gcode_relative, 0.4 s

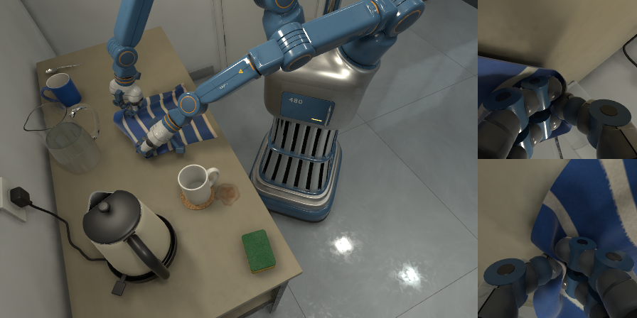R 408 -579 833, 19 -19 -97, 0 98 -19, 0, tips 0 -7 111, 16 8 114, -16 9 114. L 547 -434 843, 53 -64 -56, 82 22 54, 0, tips 0 8 111, 18 -6 114, -17 -7 114. Camera 951 52 1584, -51 -22 -83, -33 94 -4

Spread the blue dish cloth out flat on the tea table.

T1 G91 G1 X4.4 Y-4.5 Z-1.0 A-0.1 B-0.3 C-0.3 S0.3
T2 G91 G1 X5.1 Y-3.5 Z-1.5 A-1.0 B-0.7 C0.5 S0.1
